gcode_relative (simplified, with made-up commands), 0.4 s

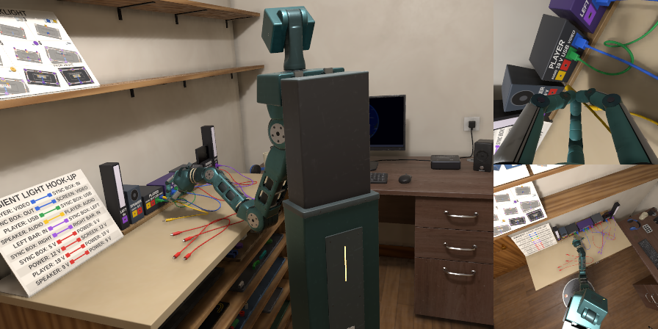R 612 283 914, 58 49 -65, -49 -43 -76, 0, tips 0 -8 151, 7 4 149, -7 4 149. Base. Camera -993 588 1426, 90 -37 -25, -40 -91 -9

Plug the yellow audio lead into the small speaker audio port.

G91 G1 X19.0 Y38.6 Z-26.0 A-1.2 B4.9 C1.5 S1.7
M100 (thumb) 0.0 -9.8 5.1
